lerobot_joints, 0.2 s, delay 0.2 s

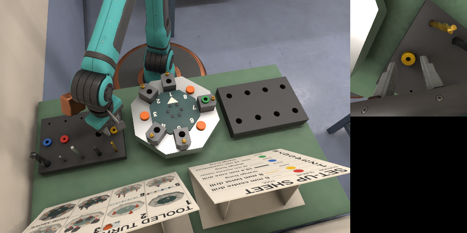R joints 17 -5 115 0 70 108, 562 -150 69, 0 0 -100, 83 -56 -1, 41. Camera 905 34 777, -47 4 -88, 3 100 3
{"j1.pos": 16.7, "j2.pos": -5.3, "j3.pos": 115.0, "j4.pos": 0.2, "j5.pos": 70.5, "j6.pos": 107.6, "grip.pos": 37}

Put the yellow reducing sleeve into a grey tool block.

{"j1.pos": 16.6, "j2.pos": -5.4, "j3.pos": 115.3, "j4.pos": -0.1, "j5.pos": 69.9, "j6.pos": 108.2, "grip.pos": 37}
